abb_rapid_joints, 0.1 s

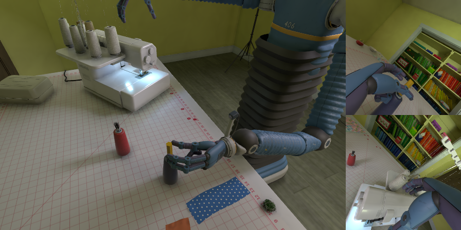R joints 92 41 -72 97 -116 87 -128, 810 -189 383, 0 0 -100, 100 0 0, 116, tips 15 -27 139, 23 111 142, 6 111 142, -11 111 137. L joints 16 17 3 98 11 -19 90, 869 370 150, 82 -57 3, -56 -82 -13, 53, tips 13 -29 144, 23 -99 143, 6 -96 143, -9 -28 61. Torso joints 477. Camera 1022 726 581, -29 -72 -63, -93 38 0
T_ROB_R: MoveAbsJ [92.1,40.9,-72.3,96.8,-116.4,86.7,-127.6], vmax, fine, tool0;
T_ROB_R: g_MoveTo 116.2;
T_ROB_R: Set_thumb [15.0,-27.0,138.7];
T_ROB_R: Set_index [23.0,110.7,142.2];
T_ROB_R: Set_middle [6.1,111.0,142.1];
T_ROB_R: Set_ring [-10.6,111.5,137.5];
T_ROB_L: MoveAbsJ [16.5,16.8,2.6,98.1,11.5,-19.0,90.0], vmax, fine, tool0;
T_ROB_L: g_MoveTo 52.9;
T_ROB_L: Set_thumb [13.1,-29.5,143.9];
T_ROB_L: Set_index [22.9,-98.8,142.6];
T_ROB_L: Set_middle [6.3,-95.8,142.7];
T_ROB_L: Set_ring [-8.8,-28.4,61.1];
Set_torso [477.3];

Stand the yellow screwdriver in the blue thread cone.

T_ROB_L: MoveAbsJ [15.5,17.8,3.1,99.8,12.3,-19.8,90.2], vmax, fine, tool0;
T_ROB_L: g_MoveTo 54.1;
T_ROB_L: Set_thumb [13.1,-28.4,143.8];
T_ROB_L: Set_index [22.9,-98.9,142.8];
T_ROB_L: Set_middle [6.3,-98.8,141.7];
T_ROB_L: Set_ring [-8.8,-28.3,61.0];
